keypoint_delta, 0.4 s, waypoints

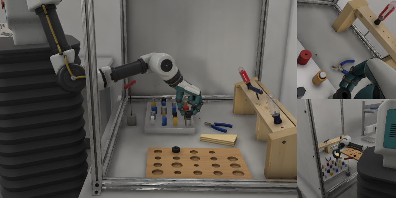R 147 457 1214, 3 100 0, 95 -3 31, 25, tips 15 26 124, 24 65 126, 7 67 125, -10 43 56, -22 42 51. Base. Camera 1315, 0 32 95, 100 1 0

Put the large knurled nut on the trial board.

R508498502477500493523500507t500484500i500516500m499515500r500498502l501498502 B500500500
